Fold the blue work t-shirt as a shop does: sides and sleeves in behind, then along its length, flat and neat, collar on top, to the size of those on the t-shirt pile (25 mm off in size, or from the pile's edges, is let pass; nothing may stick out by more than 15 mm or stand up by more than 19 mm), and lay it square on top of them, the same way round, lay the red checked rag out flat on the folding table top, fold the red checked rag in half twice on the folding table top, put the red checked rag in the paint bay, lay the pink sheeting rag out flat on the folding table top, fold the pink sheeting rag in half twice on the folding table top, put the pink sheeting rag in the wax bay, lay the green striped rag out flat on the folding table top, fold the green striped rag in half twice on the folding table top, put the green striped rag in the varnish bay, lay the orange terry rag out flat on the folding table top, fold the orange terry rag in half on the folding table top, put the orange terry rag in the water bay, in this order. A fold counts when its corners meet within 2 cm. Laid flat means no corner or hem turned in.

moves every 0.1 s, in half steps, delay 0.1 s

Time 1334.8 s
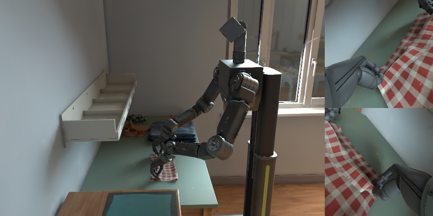C518 R489710663501600501403501474000t513528604i517539604m503537605r490538602l477540592e569645712 L488710599500600500597500474000t513462602i517454604m503455605r490457602l477456592e561643541

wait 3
R498504499498500504500t501510497i500496499m500500499r499503501l499502500 L497504501500500504500t501497499i500502499m501499499r499498500l499498501
R495506497497500507500t500500499i501508501m499511501r499512502l498509501 L492510503501500507500t500509502i500494501m500491501r499489501l497490501
R488508497496500514500t500489501i500519502m500521502r499525502l499523501 L488512503503500512500t500521503i500486501m500483501r499480501l499481501
R486504498494500517500t500484501i500522501m500528502r500524500l500524500 L486508502506500516500t500525503i500482501m500485501r500479500l500481500
R483500499495500520500i499515500m501519500r501516498 L484504501506500520500m500488500l502486499
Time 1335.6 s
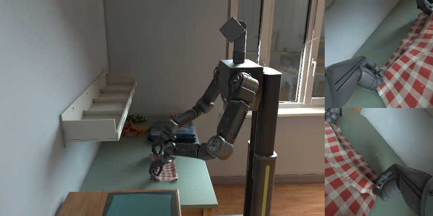C518 R487711662496600499403496474015t513524604i518551606m503551606r488554604l475554593e570646711 L486711600496600501596504474016t513473604i518446605m503443605r489444603l475443593e562644543

R483498499494500522500i500511499 L482500500505500522500i500492500l501493499
R483498499496500518500r501503499l501504499 L480500500504500520500l501497499
R481498498498500514500 L478498499504500515500
R479498501498500510500 L480500500l501499500
R478498501 L478500499502500505500
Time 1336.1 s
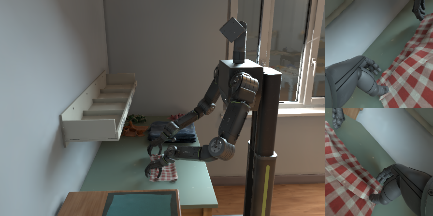C518 R483711662484599496405483474041t513512604i518566605m504566606r490566602l476567592e571648708 L482711600483599504595517474040t513487605i518434605m503435605r489434602l477433592e564646545

R477498502498500504500 L477498498
R477500502500500504500 L477498498500500504500
R478500505t500501500 L477498498t499499500
R478500505 L478500496
R480498506499500502500 L477498493501500503500
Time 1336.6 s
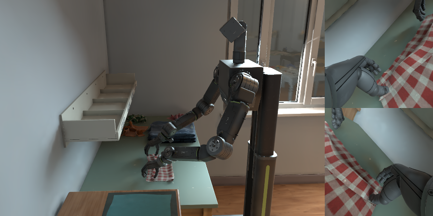C518 R478711663481598495405480474041t513512604i518566605m504566606r490566602l477568592e568647707 L477711599481598505595520474040t513488605i518434605m503435605r489434602l477432592e561645547

R479498508 L477498492
R479500508 L477498492t499499499
R477498507 L477498492
R477498507 L478498494
R479496508 L478496494
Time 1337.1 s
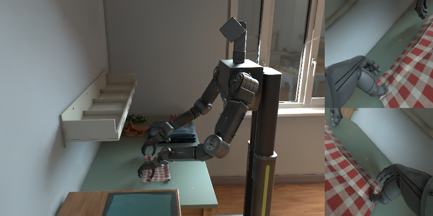C518 R472711664481598495405480475040t513513604i518566605m504566606r490566602l477568592e564646706 L471711598480598505594520474039t512486604i518434605m503435605r489434602l477432592e558644548

R484484506t499500500 L485484495
R490470502501500498500 L493472497
R495458502 L496458498499500497500t500501501
R496452503502500496500 L496454498e482478478
R498452504 L496454498498500495500
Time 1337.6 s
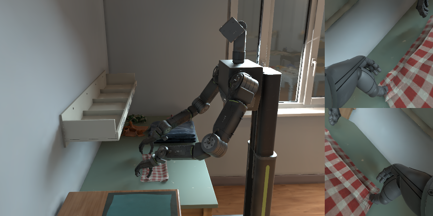C518 R470706665482598495405481475040t512513604i518566605m504566606r490566602l477568592e562643708 L469705597481598505595520474040t512487604i518434605m503435605r489434602l477432592e556641546

R497456501502500496500 L496458498
R499470502 L499468497
hold
hold
R503496499
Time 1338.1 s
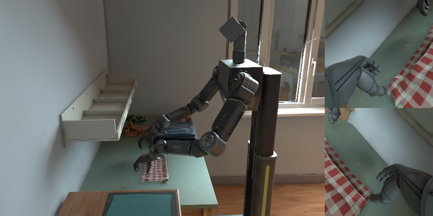C518 R469700665483599496405483474040t512513604i518566605m504566606r490566602l477568592e561642711 L468700597483598504595518474040t512487605i518434605m503435605r489434602l477432592e554639543

hold
hold
R505500498498502499500t500506500i500494500m500493499r500494500l500494500 L506500501501498498500t501494500i500506500m500506500r500506500l500505500
R511502496499506497500t500511500i500489500m500488499r500489500l500488500 L513502501499494497500t501488500i500511500m500511500r500512500l500510500
R518504491500510496500t500512500i500488500m500487500r500488500l500487500 L522504506500490496500t500488500i500512500m500512500r500512500l500511500
R526508488501514494500m500495500r500495500l500495500 L531506510498486495500t500495500i500504500m500503500r500507500
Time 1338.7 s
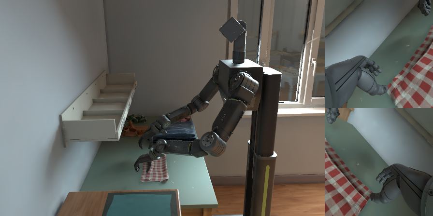C518 R470700665484599496404483476026t512520605i518558605m504558605r490558602l476559592e562642710 L469700597484599504596517476026t513480605i518442605m503442605r489441603l477439592e555639543

R534510485502520492500t501504499i500497499r500495500l501495500 L540510514497482492500t500494498i500503499m500502499r500505500l500507500
R540514481502522490500t500499500i500498500m500497500r500498500l501498500e520520476 L543512518498478490500t500499500i500503500m500502500l500502500
R543516478501524489500t500499500i500499500m500499500r500497500l500497500 L546516519499476488500t500499500i500501500m500501500l500503500
R541518477501524489500t500504499i500497499m500498499l500499500 L544518518499476488500t500496499i500502500m500501500
R538524480501522489500t500501500i500498500m500498500 L541524517499478488500t500499500i500502500m500502500
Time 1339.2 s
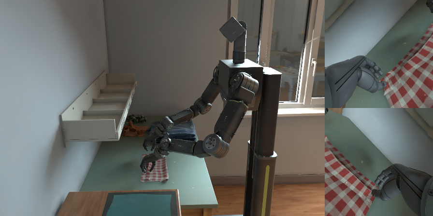C518 R477703662490599498401490490015t513525604i518552605m504552605r490552602l477553592e567647705 L477703600490599501599510490016t513475604i518447605m503446605r489448603l477446592e559644547

R530528483500518491500t500501500i500499500m500499500 L533528513498482490500t500498500i500501500m500501500
R520534490501512494500t500505499i500498500m500498500 L524534509499488493500t501494499i500503499m500502500
R511534494t500501500i500500501m500499500 L514536504t500499500i500501500m500501500
R505528498t500502500i500499500 L506530501t500496499i500503500m500502500
R503522499t501505499i500497499m500498499 L502522501t499502501i500500501m500501500
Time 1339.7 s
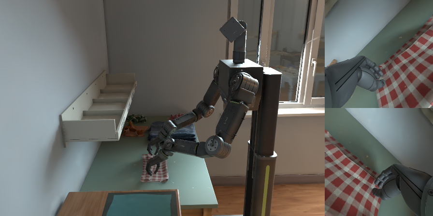C518 R482710659495600499400495500009t513529604i518550606m504550605r490552602l477553592e569649700 L483710602495600500600505500008t513470604i518450605m503449605r489448602l477447592e562647552

Rt500499501i500500499m499500500 Lt500498500i500501500
Ri500501500 Lt500503501i500499500
Rm500501501
Ri500501501
Lt500501500
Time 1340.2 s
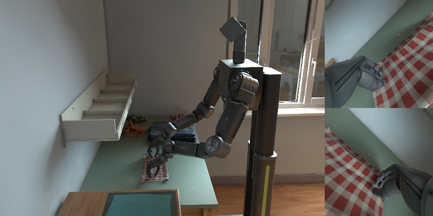C518 R482712659495600499400495500010t513528605i518550605m503550605r490552602l477553592e569650700 L483712602496600500600504500010t513472605i518450605m503449605r489448602l477447592e562647552

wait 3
R503498499
hold
hold
L501500498
R503502499 L501502498
R502504501 L500504500
R502504501 L502506501
R500504500 L502506501
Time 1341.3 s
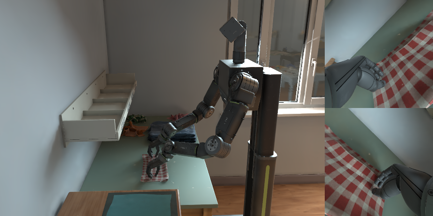C518 R482712659495600499400495500010t513528605i518551605m504551606r490552602l477553592e569650700 L482712602496600500600504500010t513472604i518450605m503449605r489448602l477447592e562647553

R501504498
R501504498 L503504499
hold
hold
hold
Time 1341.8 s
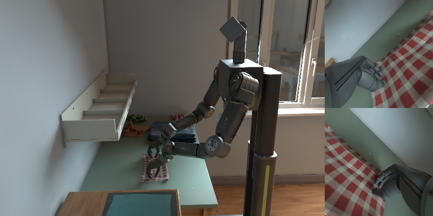C518 R482713659495600499400495500010t513528605i518551605m504550606r490552602l477553592e568650699 L483713602495600500600505500009t513471604i518450605m503449605r489448602l477447592e562647553

Rt500498500i500502500m500503500r500502500l500502500 L500502500t500505500i500497500m500497500r500497500l500497500
R496502500t500491500i500509500m499509500r500507500l500508500 L494502499t500512500i500491500m500491500r500492500l500493500
R489502499t500484499i500516499m499516499r500511500l499512500 L489502499t500519500i500486500m500487500r501490500l501490500
R484502501t501476498i500523498m500522498r500515500l500514500 L485502500t501527499i500483500m500486500r501487500l500484500
R484502501t501470498i499527497m500526497r500518500l500514500 L485504500t501531498i500482500m500483500r500484500l500484500
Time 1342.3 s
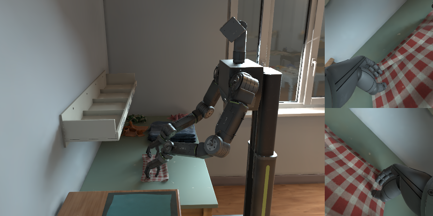C518 R480713659495600499400495500043t513514603i518569604m503569604r490565602l476566592e567650698 L480713602495600500600505500042t513489604i518434605m503435605r490436603l477433592e560647554

R484502501t501466496i499524498m500520499r500515501l501514498 L485504500t501534496i500482500m500481500r500480500l500484498
R484502501t501467494i500512501m500514501r500516500l501514496 L485504500t501534493i500478499m500478500r500480500l500487496
R482502500t501474493i501505502m500507502r500513499l500512496 L482502500t501528491i500480498m500478499r500486499l500488494
R480500500i501499502m500505502r500510499 L480500500t501514493i500486496m500482498r500491499
R480500500t499501500i500501500r500507499l500504498 L480500500t499495502i500492496m500489498
